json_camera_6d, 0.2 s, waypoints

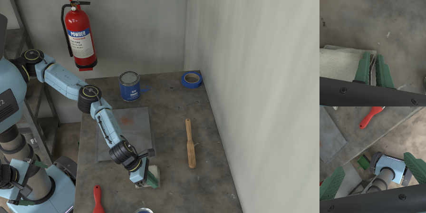R -400 253 1034, 30 36 88, -26 92 -29, 110. L -20 309 1281, 59 66 46, -7 61 -79, 12. Camera 1158, -1 -70 -72
{"right": {"position": [-0.400, 0.253, 1.034], "rotation": [0.920, 0.140, -0.365, -0.255, 0.922, -0.290], "gripper": 0.110}, "left": {"position": [-0.020, 0.309, 1.281], "rotation": [0.803, -0.436, -0.408, -0.072, 0.608, -0.791], "gripper": 0.012}}

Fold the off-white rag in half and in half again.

{"right": {"position": [-0.400, 0.253, 1.035], "rotation": [0.920, 0.145, -0.365, -0.261, 0.920, -0.293], "gripper": 0.110}, "left": {"position": [-0.019, 0.306, 1.284], "rotation": [0.804, -0.435, -0.405, -0.070, 0.607, -0.791], "gripper": 0.000}}
